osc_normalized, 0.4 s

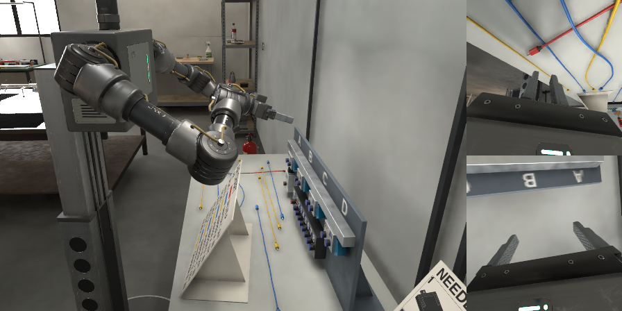R 577 34 432, 85 40 -36, -42 91 0, 110. L 313 482 73, -32 -49 -81, 75 -65 10, 24. Base. Camera 471 -1100 731, -4 93 -37, 100 4 0

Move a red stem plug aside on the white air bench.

[0.000, 0.000, 0.000, 0.000, 0.000, 0.000, -1.00, -0.036, 0.046, -0.050, 0.071, -0.021, -0.438, 0.57, 0.000, 0.000, 0.000]
